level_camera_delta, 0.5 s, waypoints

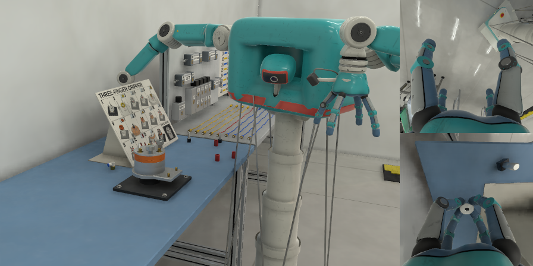R -314 483 1892, 6 100 -3, 41 -5 -91, 17, tips 0 -14 122, 15 0 123, 0 16 122, -15 0 123. L 348 231 950, 0 100 0, -71 0 71, 126, tips 0 73 123, 73 0 123, 0 -73 123, -73 0 123. Base. Camera 536, 1 26 96, 100 -3 0

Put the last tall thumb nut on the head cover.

R498309499502499505485t500523484i467500475m500468476r533500475 L500500500 B500500500
